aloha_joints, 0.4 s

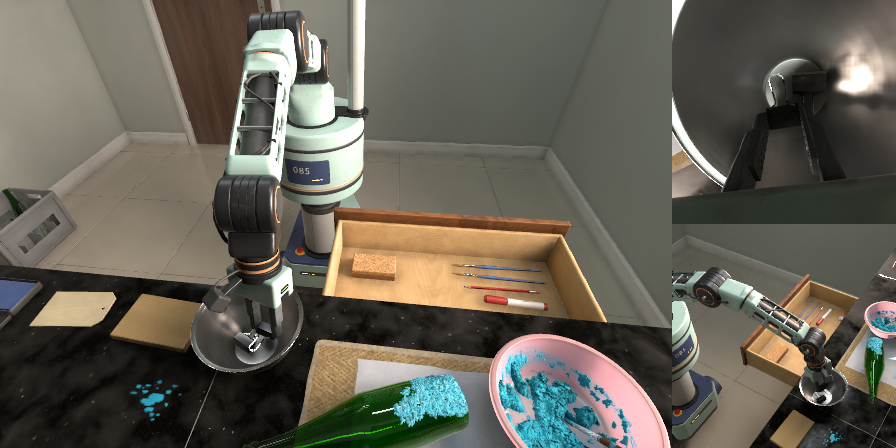R joints -5 64 2 49 -4 55 27, 818 77 182, 21 0 -98, -33 -94 -7, 31. Torso joints 54. Camera 1117 250 683, -75 -13 -65, -14 99 -3
[-0.089, 1.124, 0.035, 0.851, -0.063, 0.953, 0.473, 0.38, 0.054]

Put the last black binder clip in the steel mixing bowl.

[-0.085, 1.127, 0.041, 0.843, -0.058, 0.961, 0.468, 0.52, 0.054]
